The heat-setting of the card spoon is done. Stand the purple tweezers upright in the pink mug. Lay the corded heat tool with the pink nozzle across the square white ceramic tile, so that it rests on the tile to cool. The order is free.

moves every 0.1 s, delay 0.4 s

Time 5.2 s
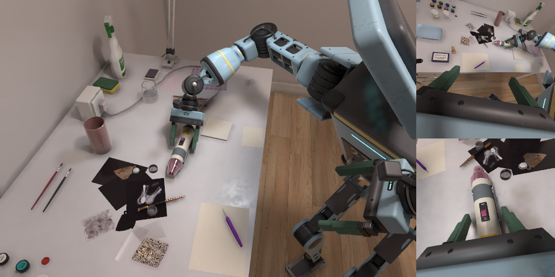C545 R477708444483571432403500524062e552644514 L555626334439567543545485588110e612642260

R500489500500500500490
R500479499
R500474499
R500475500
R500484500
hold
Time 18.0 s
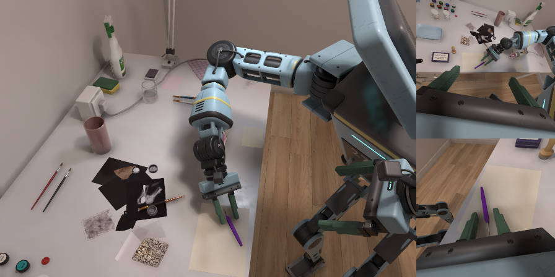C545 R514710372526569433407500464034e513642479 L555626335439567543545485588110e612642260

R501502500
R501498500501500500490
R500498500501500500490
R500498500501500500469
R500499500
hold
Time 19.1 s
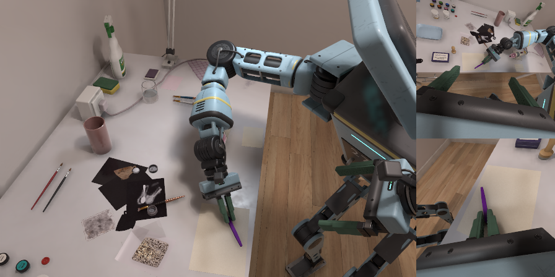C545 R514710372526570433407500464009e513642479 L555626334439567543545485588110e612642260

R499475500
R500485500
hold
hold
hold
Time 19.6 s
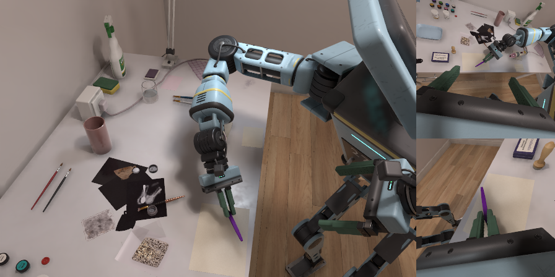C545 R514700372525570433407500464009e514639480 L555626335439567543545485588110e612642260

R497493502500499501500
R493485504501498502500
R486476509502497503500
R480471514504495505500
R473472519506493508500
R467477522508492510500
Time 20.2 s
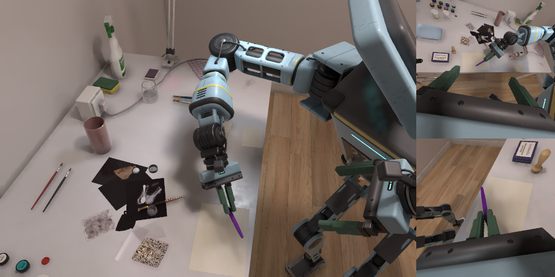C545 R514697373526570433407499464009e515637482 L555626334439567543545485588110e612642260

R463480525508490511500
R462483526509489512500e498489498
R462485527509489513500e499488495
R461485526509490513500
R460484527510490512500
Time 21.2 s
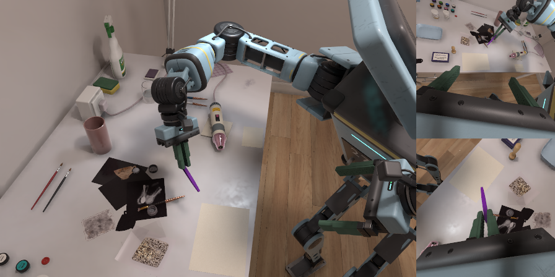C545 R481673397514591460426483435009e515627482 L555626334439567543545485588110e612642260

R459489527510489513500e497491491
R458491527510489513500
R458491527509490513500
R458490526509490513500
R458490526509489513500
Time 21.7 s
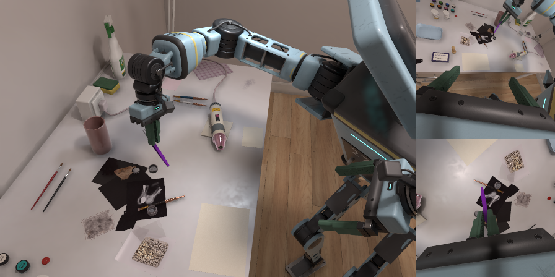C545 R459665412498597477445480419009e514623478 L555626335439567543545485588110e612642260

R458490526509489513500
R458491526509489513500
R458491526509490513500
R459494526509491512500
R460497524508491511500
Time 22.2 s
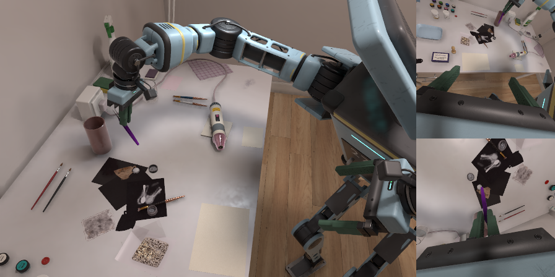C545 R437659427478597492467485407009e512620473 L555626335439567543545485588110e612642260

R462499523506492510500
R466501521505494508500
R475502515504496506500
R484502508503498504500
R492501504
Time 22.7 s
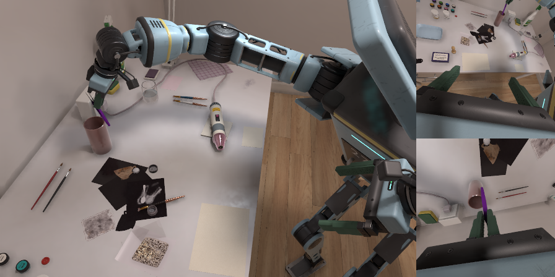C545 R413655443457590501488496401009e508620464 L555626334439567543545485588110e612642260

R497501501
R498500500
R499500500
hold
hold
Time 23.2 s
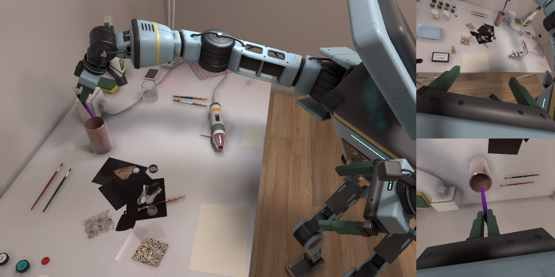C545 R403656449451587503493500400009e506621457 L555626334439567543545485588110e612642260

hold
R499506500
R499513500
R499524500
R499533501
R500539501e501513510
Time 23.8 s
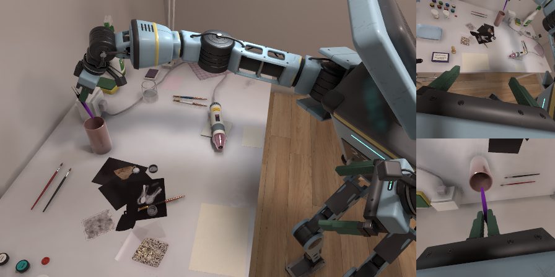C545 R403656449450587503493500400009e506621457 L555626335439567543545485588110e612642260

R500541500
R501539500500499500500
R501534500
R500525501
R501519500
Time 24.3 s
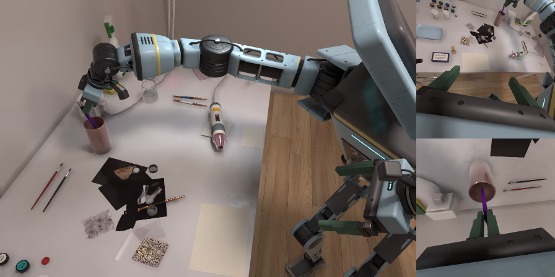C545 R402672449450587504493500400009e505629460 L555626335439567543545485588110e612642260

R501512499
R500507500500500500514
R500503500500500500507
R500501500
hold
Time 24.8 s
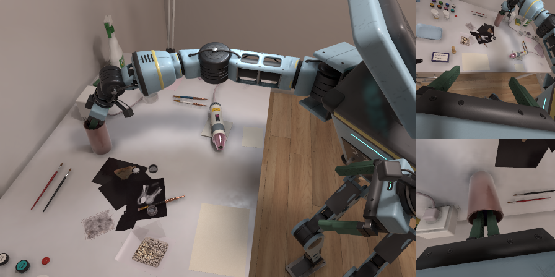C545 R403687450450587503494500400009e505635461 L555626334439567543545485588110e612642260

hold
hold
R502495500
R505489499
R509480499
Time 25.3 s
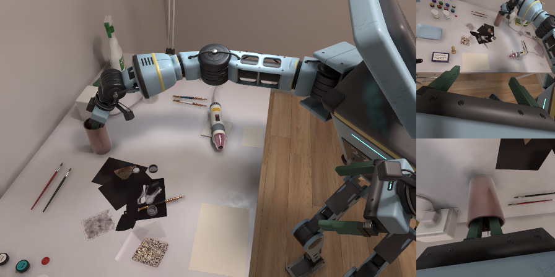C545 R402689450450587503494500400016e505635461 L555626334439567543545485588110e612642260

R514472500
R520466499
R524464500499501500529
R525467502498503498500
R524474505498506496500
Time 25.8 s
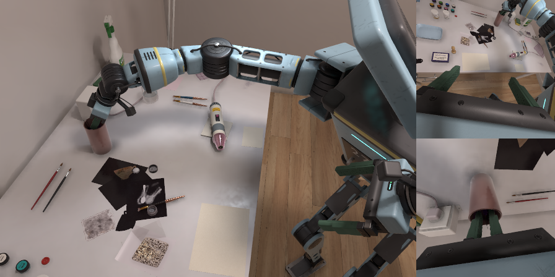C545 R405682449450587504494500400016e507632465 L555626334439567543545485588110e612642260

R520485509497510494500
R517494514495513491500
R515499516494515490500
R514500517495516490500
R514500516495516491500
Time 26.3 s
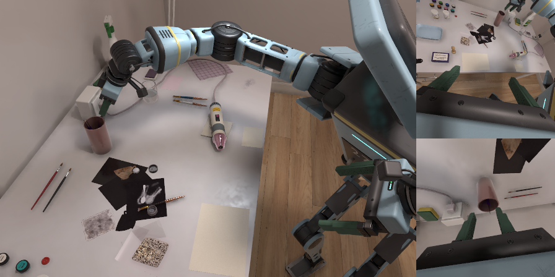C545 R419665451455589505484498401045e514625480 L555626334439567543545485588110e612642260

R514499515495515491500e500496500
R514499516495515490500e501495499
R514499515495516490500
R515500515495516491500
R514499515494516491500
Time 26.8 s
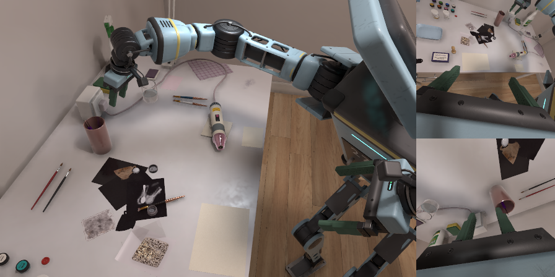C545 R427665459471596505458493409045e515624480 L555626334439567543545485588110e612642260

R514499516494515490500
R514500515495515490500
R514500514495516491500
R514499515495516492500
R514499516496516494500
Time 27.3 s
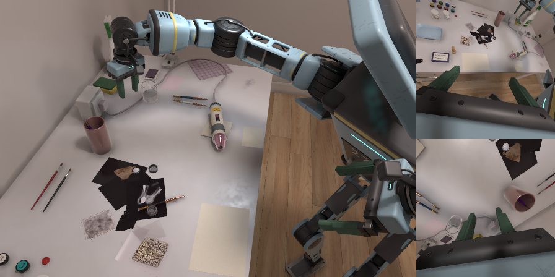C545 R435664468490599500432493427045e515623481 L555626335439567543545485588110e612642260

R513500516497517496500
R513501517497518498500
R513501518498518499500
R514501518498518499500
R514501518498519500500
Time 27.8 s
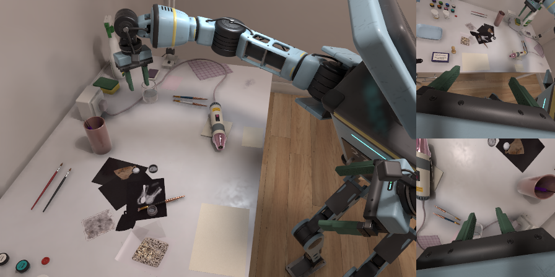C545 R443664476504600492413499451045e516624482 L555626335439567543545485588110e612642260

R513502518499519500500
R513502518499519500500
R513501518498519500500
R513501519498518500500
R513502519499518500500
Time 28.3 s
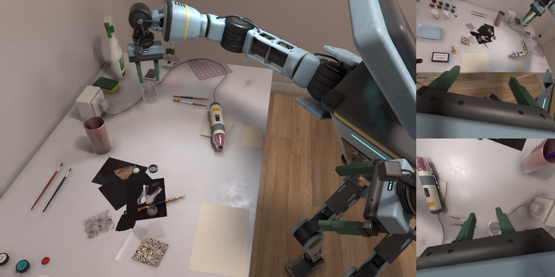C545 R451665487501599486401499488045e526628495 L555626335439567543545485588110e612642260

R513502518499519500500
R513502518498519501500
R513502518497518501500
R512503518497518502500
R511504517496517504500
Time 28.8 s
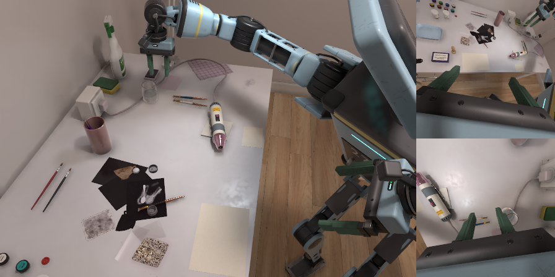C545 R458666496496599484402499521045e533632503 L555626335439567543545485588110e612642260

R511505517496517505500
R511504518496518505500
R511505518496518505500
R511505518496517505500
R511505518496517505500
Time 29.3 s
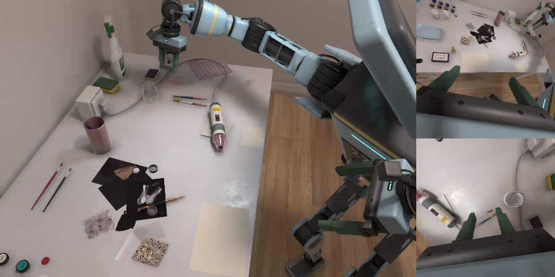C545 R465668506485597481415497553045e544638510 L555626334439567543545485588110e612642260

R511504518495517505500
R511504518495518505500
R511504518496518506500
R511505518496517506500
R512505519496517505500
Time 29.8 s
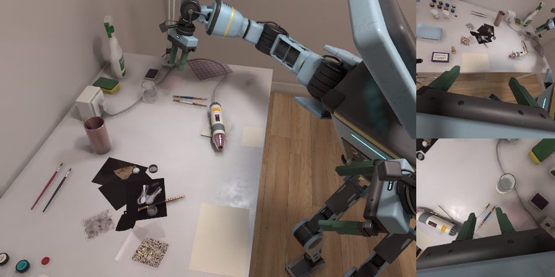C545 R471671515470593481439496579045e558645516 L555626334439567543545485588110e612642260

R512505519496517505500
R511505519497518505500e524504503
R511506520499518505500e526503502
R512506520500518505500e524508500
R513507520500518505500e522512498
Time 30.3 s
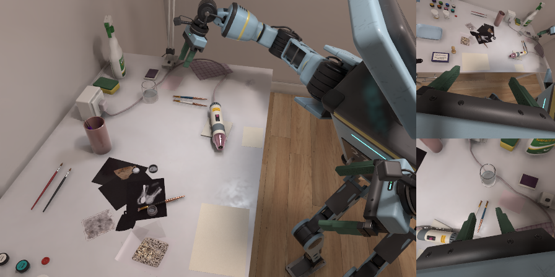C545 R478674527454588488472499596045e574652519 L555626335439567543545485588110e612642260

R513507521501518505500
R512506521501517505500
R513507521501518505500
R513507521501518505500
R513508521501518505500e515513495
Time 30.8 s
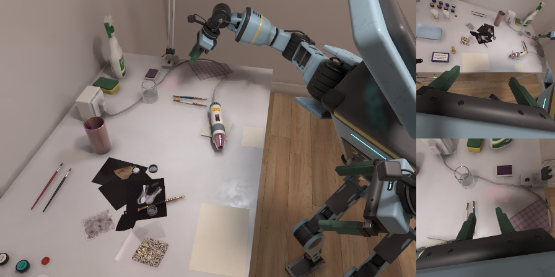C545 R484677537445583503504499600045e584655519 L555626335439567543545485588110e612642260

R514511522501517505500
R516516523501516504500
R518523525501515503500e517499498
R518527525501514502500e517498498
R518529525500513501500e513496499
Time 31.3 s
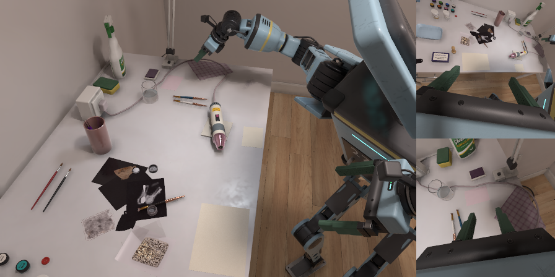C545 R491681548442578525538499593045e594660517 L555626334439567543545485588110e612642260

R517528523500511501500e510497499
R513520517501508501500e507498499
R508512510501505500500e504497500
R504506505500503500500e502495501
R501502502e501493502
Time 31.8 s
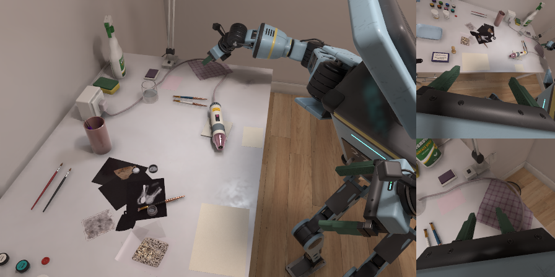C545 R501695562448575540561500579045e602661516 L555626334439567543545485588110e612642260

R500501501e501496501
R500501500e500500500
Re500500500
hold
hold
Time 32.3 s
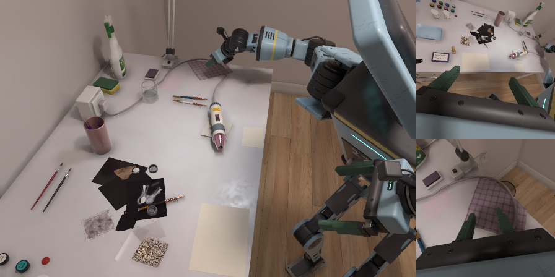C545 R504700566450574545567500574045e604659516 L555626334439567543545485588110e612642260

R499505501
R498511503
R496517504e495500501
R495521504e493494503
R496519503e494493503
R498514502e494494503
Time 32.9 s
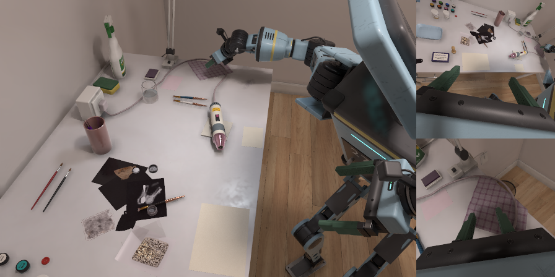C545 R504702566450574545567500574045e604659516 L555626334439567543545485588110e612642260

R499509501e497495502
R499505501e497495502
Re499496501
R500501500
hold
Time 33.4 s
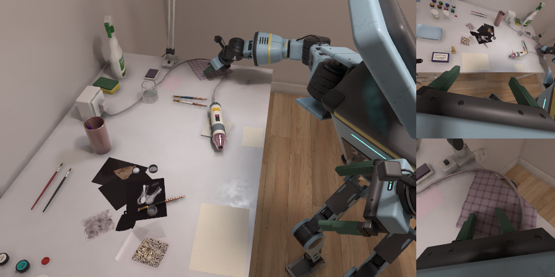C545 R502711568450574545567500574045e601657517 L555626335439567543545485588110e612642260

hold
R500502499
R499502497500501500500
R499503493500504500500e499501500
R498503489500506499500e497498501
R497503486500508499500e494496502
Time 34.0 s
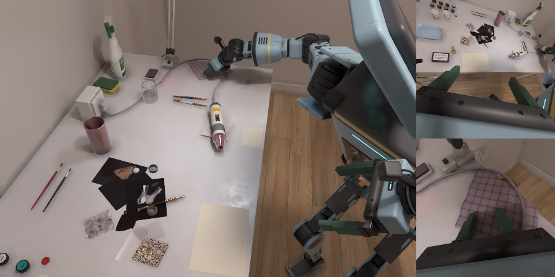C545 R502712568450574545567500574045e600655518 L555626334439567543545485588110e612642260

R497503485500509499500e492492503
R496504484500510499500e488490504
R496504483500510499500e487495503
R496503483499510499500e487497502
R495504484499510499500e483493503
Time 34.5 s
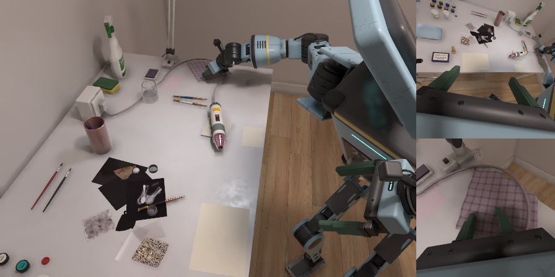C545 R501712563455574550574500567045e599655518 L556626334439567543545485588110e612642260

R494504485500510499500
R494504484500510499500
R493504485499509499500
R494504487499508499500
R496504490500506499500
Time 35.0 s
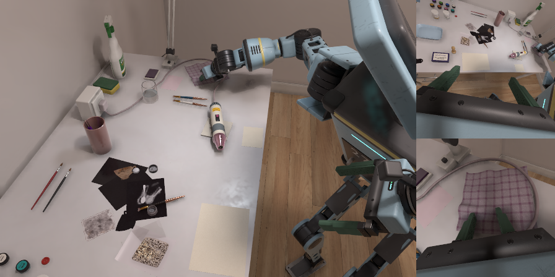C545 R498712555465574558586500552045e593651520 L556626334439567543545485588110e612642260

R497504492500504499500
hold
R499504499499501499500
hold
hold
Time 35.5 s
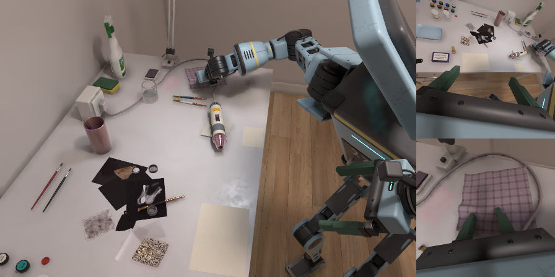C545 R495711548474573563592500538045e584652520 L556626334439567543545485588110e612642260

R503504497499501499500
R506504494499503499500
R508504494500503499500
R507504494500503499500
R505504497
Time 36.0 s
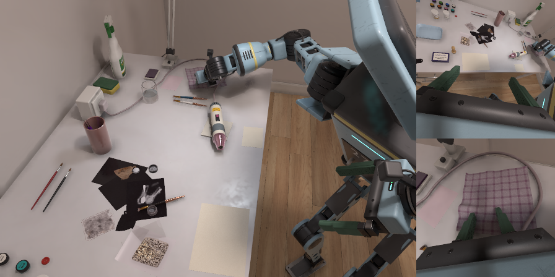C545 R495711547475574563593500537045e583652520 L556626334439567543545485588110e612642260

R502504499499501499500
R502504500
hold
hold
R501502500
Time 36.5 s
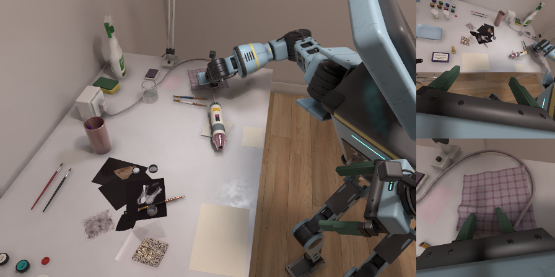C545 R498711544478573564595501533045e584652520 L555626334439567543545485588110e612642260

R501498500
R501489500e502499500
R500479499e504499500
R500469497e505495501
R501462497e503494501
R501457496e502493501
R501454496e502490502
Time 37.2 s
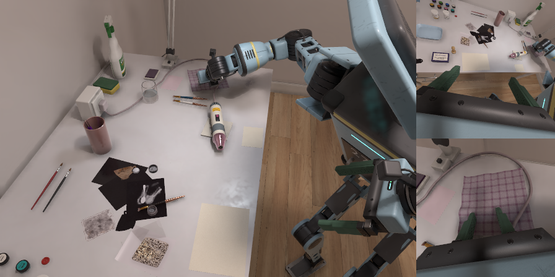C545 R498708544478574563595500532045e585652520 L555626335439567543545485588110e612642260

R501456496e500490502
R500460496e497494501
R500469497e495497500
R500481499e496498500
R500491500e497498500
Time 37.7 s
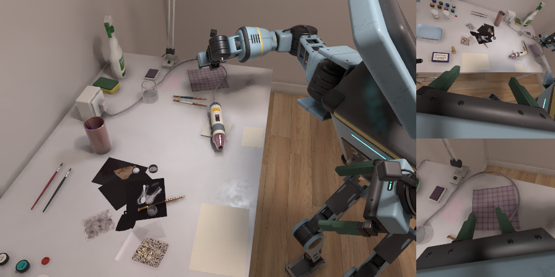C545 R499683542478574563595500533045e587647521 L555626334439567543545484588110e612643260

Re499499500
hold
hold
hold
hold
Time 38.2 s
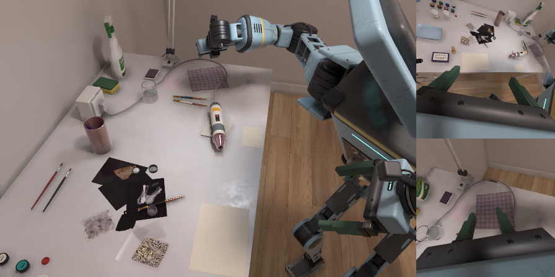C545 R499674541478574563595500533045e585646521 L555626334439567543545485588110e612642260

hold
hold
hold
hold
hold
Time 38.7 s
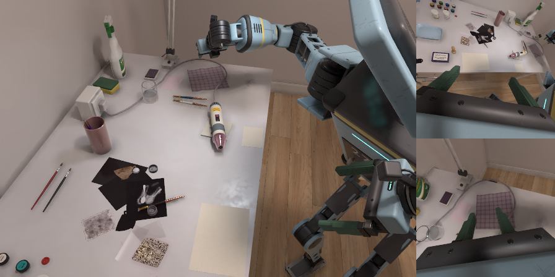C545 R499674541478574563595500532045e585646521 L555626334439567543545485588110e612642260

hold
hold
hold
hold
hold
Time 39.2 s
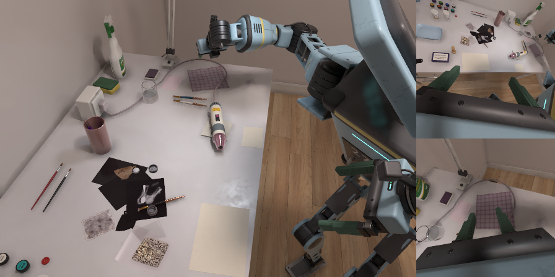C545 R499674541478574563595500532045e585646521 L555626334439567543545485588110e612642260

done
